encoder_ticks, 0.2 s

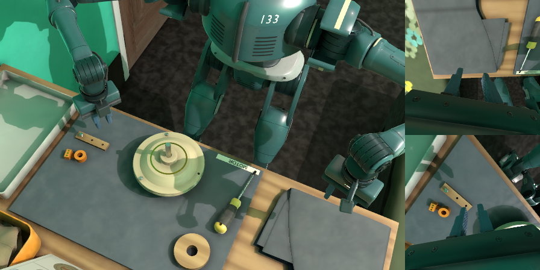R joints 77 65 -80 117 -95 91 -6, 396 -279 97, -1 0 -100, -84 54 1, 22. L joints 104 74 -94 110 -83 98 -159, 401 363 191, 0 0 -100, -26 -97 0, 40. Torso joints 328. Base. Camera 938 228 1104, -51 -20 -83, -42 91 4
2923,2786,1138,3376,967,3085,1978,22,3235,2896,974,3302,1105,3158,241,40,328,0,0,2048

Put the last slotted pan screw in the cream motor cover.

2903,2819,1132,3306,953,3057,1721,22,3235,2895,974,3302,1104,3157,242,40,328,0,0,2048
